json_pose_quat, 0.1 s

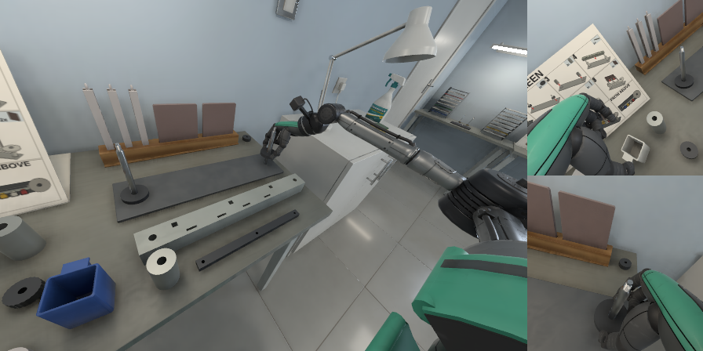R 616 -397 64, 5 37 -93, 99 -14 0, 29, tips 15 16 124, 15 76 125, 6 44 63, -10 43 56, -22 42 51. L 500 221 192, -2 -14 -99, -99 17 -1, 43, tips 15 -7 124, 15 -87 125, 6 -43 74, -10 -41 66, -21 -39 60. Base. Head -35 22. Camera 239 -53 366, 57 -53 -63, -53 -82 21
{"right": {"position": [0.616, -0.397, 0.064], "rotation": [0.127, -0.742, -0.642, -0.143], "gripper": 0.029, "thumb": [0.015, 0.016, 0.124], "index": [0.015, 0.076, 0.125], "middle": [0.006, 0.044, 0.063], "ring": [-0.010, 0.043, 0.056], "little": [-0.022, 0.042, 0.051]}, "left": {"position": [0.500, 0.221, 0.192], "rotation": [0.052, 0.643, -0.763, 0.048], "gripper": 0.043, "thumb": [0.015, -0.007, 0.124], "index": [0.015, -0.087, 0.125], "middle": [0.006, -0.043, 0.074], "ring": [-0.010, -0.041, 0.066], "little": [-0.021, -0.039, 0.060]}, "base": [0.000, 0.000, 0.000], "head": [-0.610, 0.384]}

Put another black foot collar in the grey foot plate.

{"right": {"position": [0.616, -0.397, 0.059], "gripper": 0.014, "thumb": [0.016, 0.029, 0.122], "index": [0.016, 0.064, 0.123], "middle": [0.006, 0.045, 0.063], "little": [-0.021, 0.041, 0.052]}, "left": {"thumb": [0.016, -0.007, 0.124], "little": [-0.021, -0.039, 0.059]}}
